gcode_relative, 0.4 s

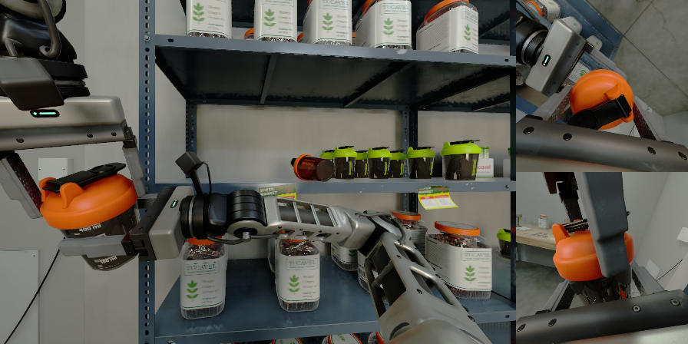R 434 -111 1248, 69 73 -3, 66 -61 43, 79. L 413 -101 1289, 31 -31 -90, 36 91 -19, 93. Camera 98 -69 1319, 65 -76 0, -76 -65 0

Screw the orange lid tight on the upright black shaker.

T1 G91 G1 X0.0 Y0.0 Z0.0 A0.0 B0.0 C0.0 S68.9
T2 G91 G1 X0.2 Y0.1 Z0.2 A-0.3 B-0.2 C-0.1 S110.0
